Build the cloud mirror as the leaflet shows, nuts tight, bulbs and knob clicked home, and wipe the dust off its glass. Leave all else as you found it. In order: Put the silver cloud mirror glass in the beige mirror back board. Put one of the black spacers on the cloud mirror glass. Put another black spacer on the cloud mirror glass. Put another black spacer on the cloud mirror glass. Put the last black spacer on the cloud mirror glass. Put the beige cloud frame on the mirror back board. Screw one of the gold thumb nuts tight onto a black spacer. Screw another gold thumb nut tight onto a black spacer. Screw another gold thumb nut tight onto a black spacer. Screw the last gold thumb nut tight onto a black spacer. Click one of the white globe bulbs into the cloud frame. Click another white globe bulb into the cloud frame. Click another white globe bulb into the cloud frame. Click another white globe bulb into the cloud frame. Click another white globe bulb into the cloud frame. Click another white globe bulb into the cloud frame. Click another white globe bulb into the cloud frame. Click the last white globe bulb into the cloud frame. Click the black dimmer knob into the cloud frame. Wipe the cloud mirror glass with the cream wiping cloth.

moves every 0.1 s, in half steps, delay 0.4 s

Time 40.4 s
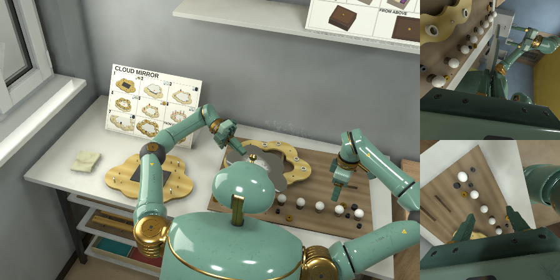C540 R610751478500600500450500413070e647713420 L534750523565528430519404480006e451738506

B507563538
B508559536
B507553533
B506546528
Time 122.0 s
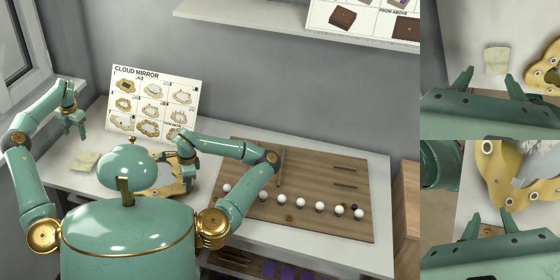C540 R488774504500600500474499597044e557737495 L371761557501600500591499460070e352711487

R532544498500490498500
R512544497
R502538498500500500503
R500532498
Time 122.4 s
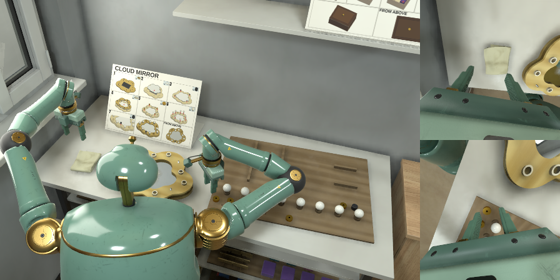C540 R508775502500600500453500588040e574738476 L371760557501600500591499460070e352711487

R500526498500500500496
R500518498
R500512498
R500508500
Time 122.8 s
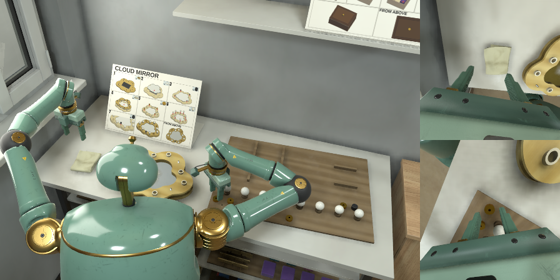C540 R512784501500600500449500586043e577742471 L371761557501600500592499460070e352711487

R500504500
hold
R500500498
hold
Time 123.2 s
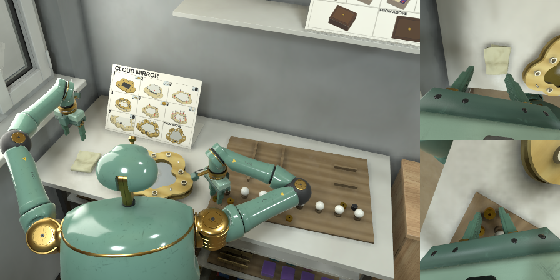C540 R512789501500600500449500586039e577744471 L371761557501600500591499460070e352711487

hold
R502498498500498500492
R502498498500496500461
hold
hold
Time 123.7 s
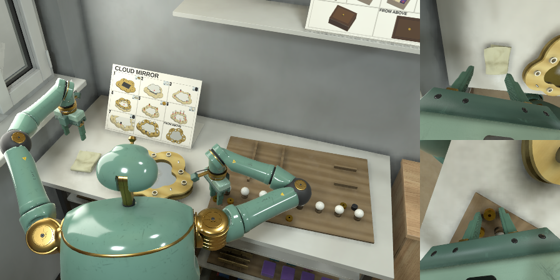C540 R512790501500600500449500586039e577744471 L371761557501600500591499460070e352711487

hold
hold
hold
hold
hold
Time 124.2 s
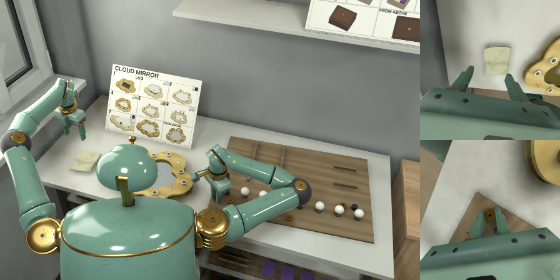C540 R512790501500600500448500585023e577744471 L371761557501600500591499460070e352711487

R500494500
R500488500
R500480498
R502470498
R500460500
R498452500
R494446500500494500500
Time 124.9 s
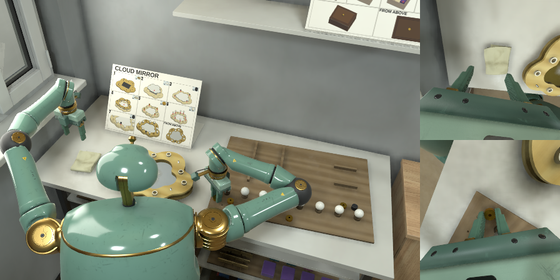C540 R512788501500600499448500585023e577744471 L371761557501600500591499460070e352711487

R488446501500488500500
R478466502500478498500
R470486504500470498500
R466498504500468500500
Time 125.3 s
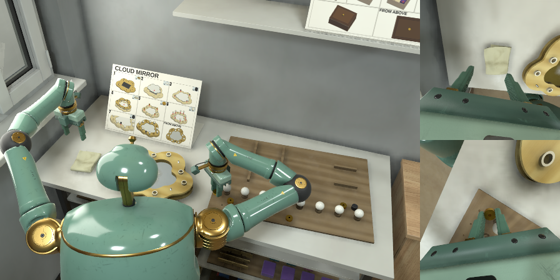C540 R512779501500600500447500585023e577741472 L371761557501600500591499460070e352711487

R466500504500466502500
R466498502500466502500
R466498502500466500500
R464498504500466500500
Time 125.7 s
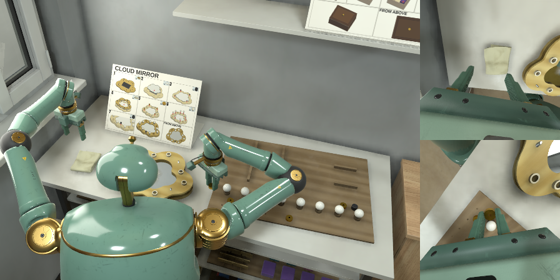C540 R507773502501600500433501574023e573737477 L371761557501600500592499460070e352711487

R464500504500466500500
R466500502500468502500
R468498502500468502500
R468498504500466500500
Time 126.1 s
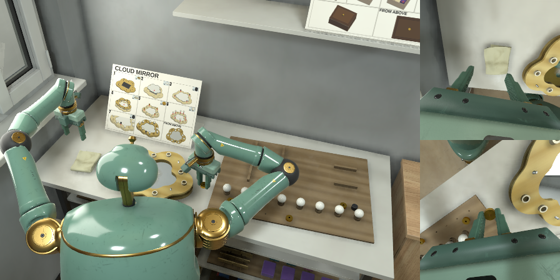C540 R500773503501600500416501554023e568735484 L371761557501600500591499460070e352711487

R466498504500466500500
R466498504500466500500
R466498504500466502500
R464500504500466502500
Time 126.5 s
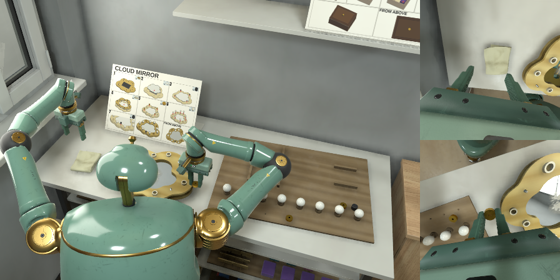C540 R492773504500600500405500531023e562734490 L371761557501600500591499460070e352711487

R466500502502468500500
R466498502502468500500
R468498502500466500500
R468500504500466500500
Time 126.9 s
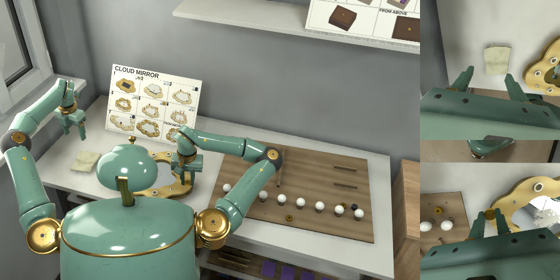C540 R485773506500600499400500505023e556732495 L371761557501600500591499460070e352711487

R466500504500466502500
R468498504500470502500
R472498504500472500500
R478498502500478500500
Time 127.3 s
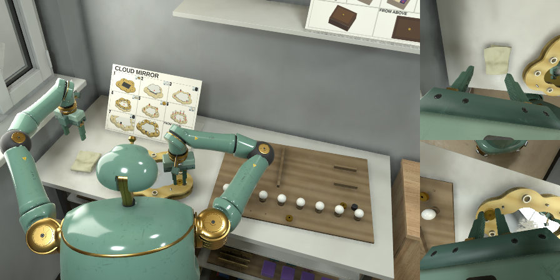C540 R476773507501600500403501476023e547729500 L371761557501600500591499460070e352711487

R486498501500484500500
R494498500
hold
hold
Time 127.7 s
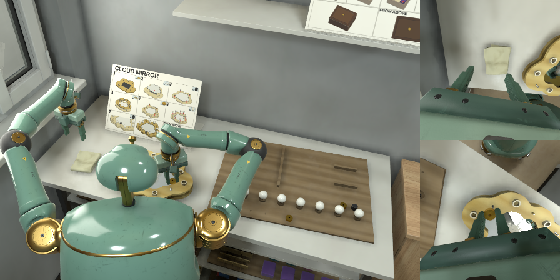C540 R471773508501600500409500458023e542728503 L371761557501600500591499460070e352711487

R500500498
hold
hold
R500498498
hold
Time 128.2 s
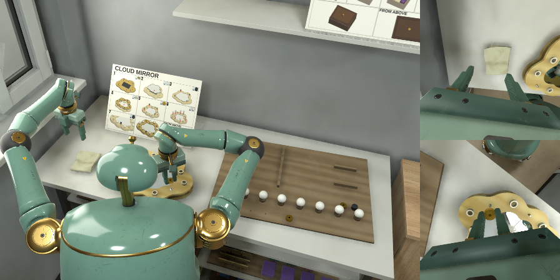C540 R469773508501600500411500454023e540728504 L371761557501600500591499460070e352711487

hold
R500506498
R500514496
R502518496
R502518498
R500516498
R500514498
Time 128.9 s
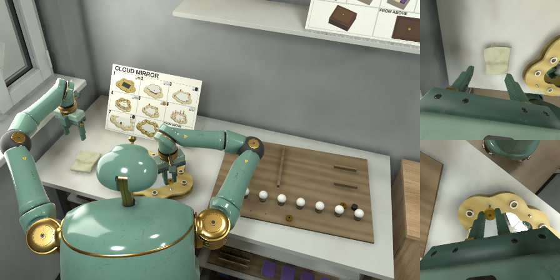C540 R469774508501600500411500454023e540728504 L371761557501600500591499460070e352711487

R500512498
R500510500
R500506500
R500504498
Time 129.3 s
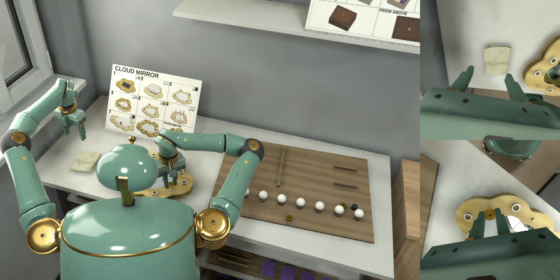C540 R469778508501600500411500454023e541730504 L371761557501600500591499460070e352711487

hold
hold
hold
hold
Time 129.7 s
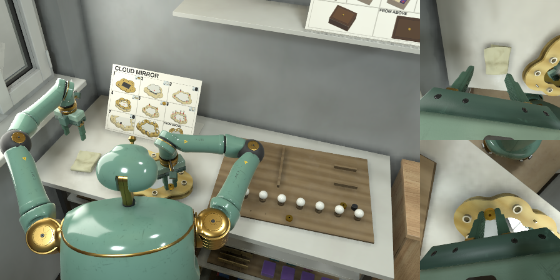C540 R469781508501600499411500454023e541732505 L371761557501600500591499460070e352711487

hold
R500502498
R500504498
R500504498
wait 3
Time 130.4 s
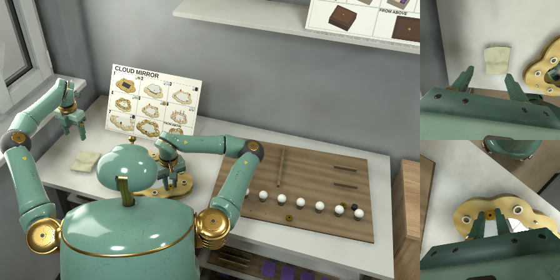C540 R469781508501600500411500454023e541732505 L371761557501600500591499460070e352711487

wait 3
R500502498
R500504498
R500504498
hold
hold
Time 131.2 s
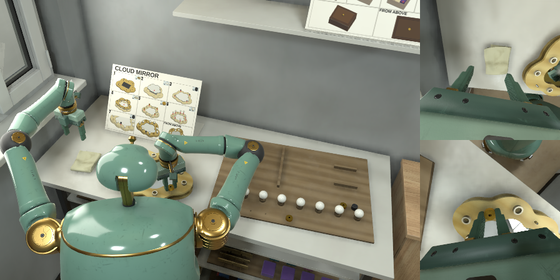C540 R469782508501600500411500454023e541733505 L371761557501600500591499460070e352711487

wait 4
R500504498500520500507
R500504498500544500500
R500504498500570500500e500524506
R500504498500590500500
R500504498500598500500
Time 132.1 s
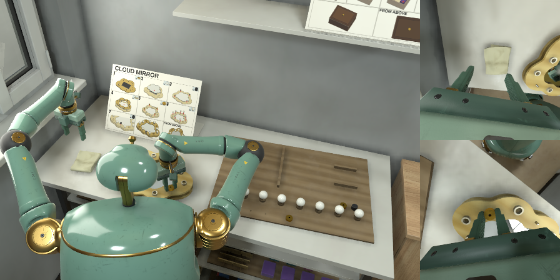C540 R469782508501600500411500454023e541733505 L371761557501600500591499460070e352711487

R500504498500598500500
R500504498500598500500
R500504498500600500500
R500504498502600500500e494532504
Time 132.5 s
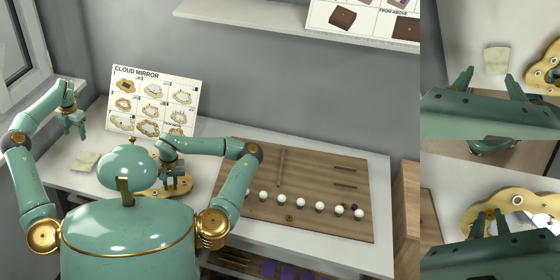C540 R469782508501600500400501501024e541736506 L371761557501600500591499460070e352711487

R498504498502600500500
R498504498500600502500
R498504498500598502500
R498502500500598500500
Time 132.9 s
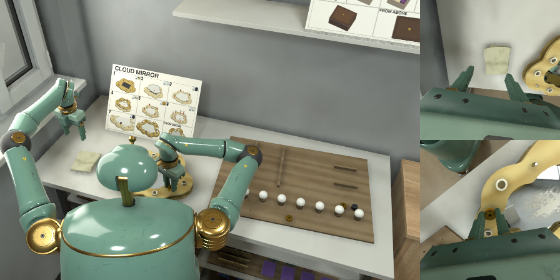C540 R469782508501600499427501568024e540740506 L371761557501600500591499460070e352711487

R498502500500596500500e492530505
R498502500500580500500
R498502500500558500500
R498502500502532502500
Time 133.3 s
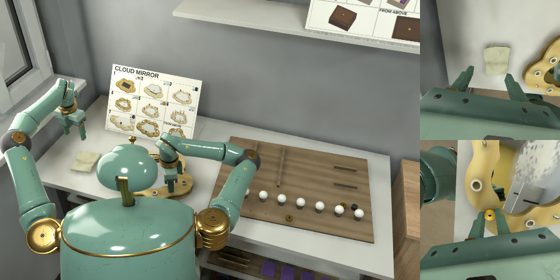C540 R469782508500600500493500600024e539746507 L371761557501600500591499460070e352711487

hold
R498502500500502500500
hold
hold
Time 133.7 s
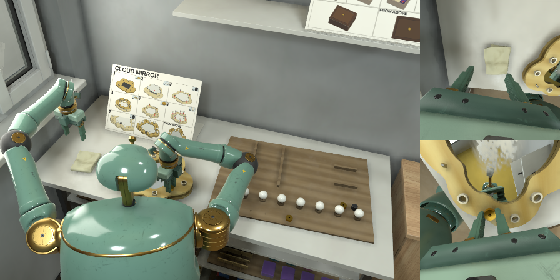C540 R469782508501600499549500587024e537750508 L371761557501600500591499460070e352711487

R498502500500522500500e502498500
R498502500500546500500e504496500
R498504500502570500500
R498504500502586500500e500506500
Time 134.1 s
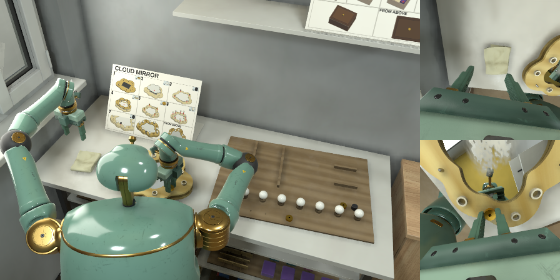C540 R469782508501600500553500585024e537750508 L371761557501600500591499460070e352711487

R498504500500596500500e502500500
R498504500500598500500
R500504502502600500500e500506500
R500504502502600500500e504498498
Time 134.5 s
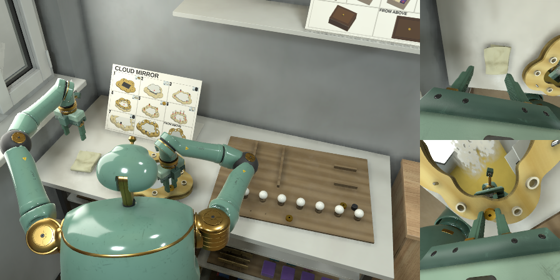C540 R469782508501600500577500564024e537750508 L371761557501600500591499460070e352711487

R500504502500600500500e502500500
R500504500500598500500e500504500
R500504500502598500500e500500500
R500502500502598500500e502498500
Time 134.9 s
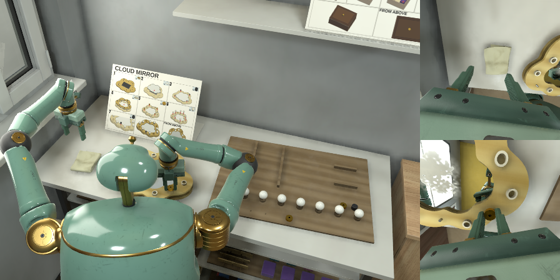C540 R469782508501600500600499497024e537750508 L371761557501600500591499460070e352711487

R500502500500600500500e500502500
R500502500500600500500e500502500
R500502500500600500500
R502502500500594500500
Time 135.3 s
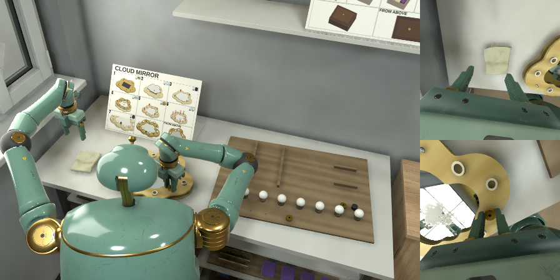C540 R469783508500600500572500430024e538750508 L371761557501600500591499460070e352711487

R502502500500578500500
R502502500500558500500
R500502500500532500500
hold
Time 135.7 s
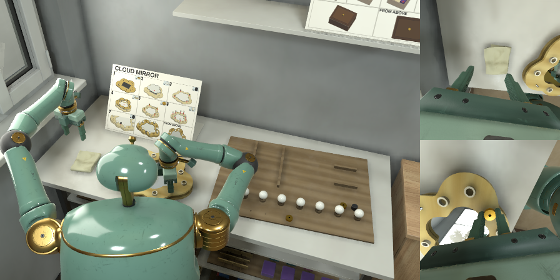C540 R469783508500600500505500400024e537751508 L371761557501600500591499460070e352711487

hold
hold
R502500500500500500514
R500498500500500500510
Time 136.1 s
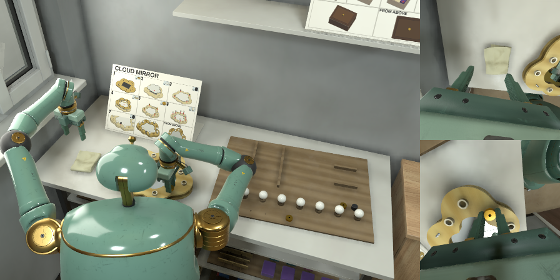C540 R469783508500600500463500407024e536754508 L371761557501600500592499460070e352711487

R500498498
R500498498500498500500
R500498498500480500500
R500498500500456500506
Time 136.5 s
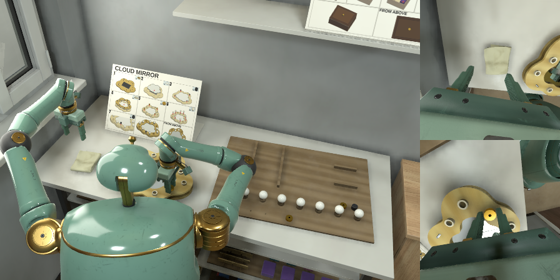C540 R469783508500600500462500407038e537754508 L371761557501600500591499460070e352711487

R500498500500430500500
R500498498500410500500
R500498498500402500500
R500500500500400500500
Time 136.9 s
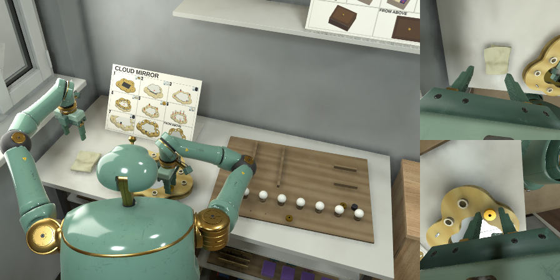C540 R469783508500600500469500405036e537753508 L371761557501600500591499460070e352711487

R500500500500400500500
R502498498500400500500
R502498498500400502500
R500498498500400502500
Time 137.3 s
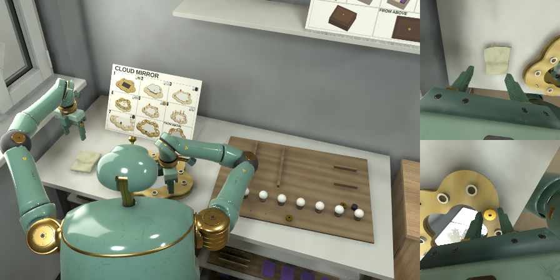C540 R469782508501600500540499408034e538746508 L371761557501600500591499460070e352711487

R500498500500398500500
R500498500500400500500
R500498498500400500500
R500498498500400500500
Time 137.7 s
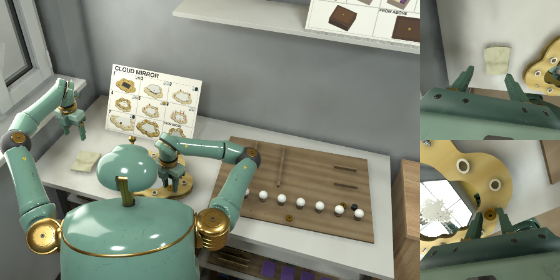C540 R469783508500600500588500453034e540742507 L371761557501600500591499460070e352711487

R500498498500400500500
R500498500500398500500
R500498498498400500500
R500500498498400502500
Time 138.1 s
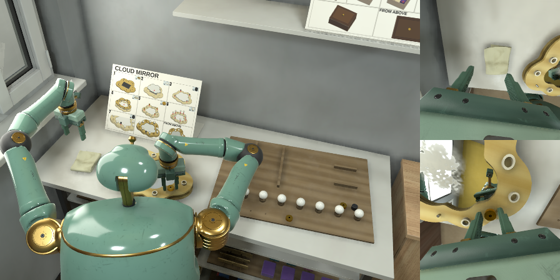C540 R469782508501600500593499536034e540736506 L371761557501600500591499460070e352711487

R500500500500398502500
R502498498500400500500
R500498498500400500500
R500498498500400500500
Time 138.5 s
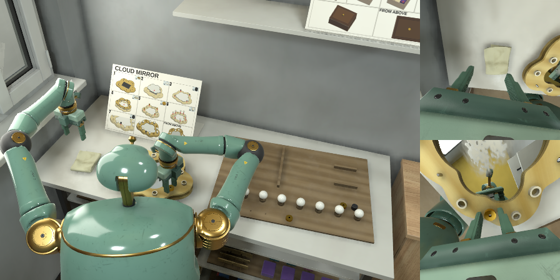C540 R469782508501600500550500586034e541732505 L371761557501600500591499460070e352711487

R500498500500400500500
R500500500500400500500
R500500500500400500500
R500498498500398500500
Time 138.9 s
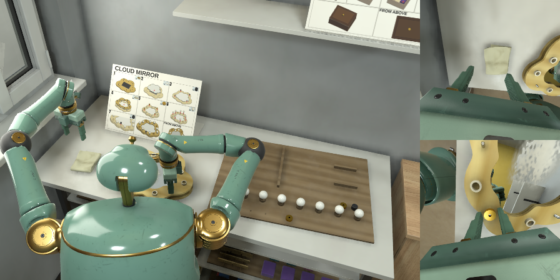C540 R469782508500600500476500597034e541729504 L371761557501600500591499460070e352711487

R502498498498398500500
R500498498500400500500
R500498498500400500500
R500498498500402500500
